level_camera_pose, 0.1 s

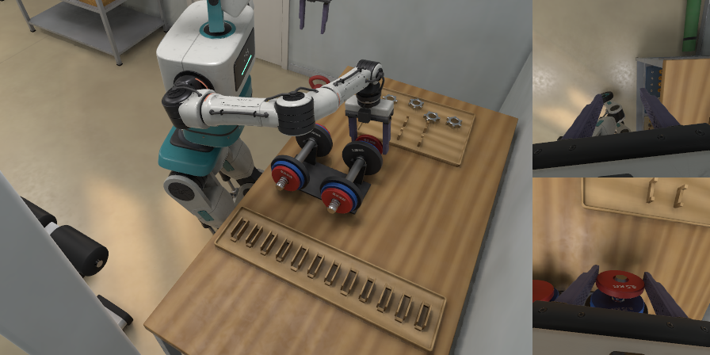R 309 908 902, 18 98 -11, 84 -21 -50, 88. L 167 830 1474, 0 100 0, 91 0 -41, 75. Base. Camera 988, -1 76 65, 100 1 0
R577727475518598489584479450088 L542708619500600500591500459075 B500500500

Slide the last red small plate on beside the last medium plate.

R577726474518598489584479450078
